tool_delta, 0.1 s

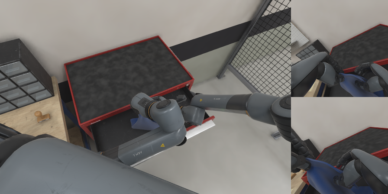R 9 653 344, -89 43 -16, -18 0 98, 27, tips 17 25 124, 25 69 125, 6 68 125, -15 69 121. L -10 561 302, -5 98 17, 73 15 -67, 0, tips 17 -37 124, 24 -53 126, 6 -53 125, -13 -48 121. Camera 1672, 0 84 54, 100 0 0

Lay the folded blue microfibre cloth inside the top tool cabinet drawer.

R493502503500499499500t500500500i500500500m500500500r500500500 L500500500t503476490i499515494m500507496r500500500
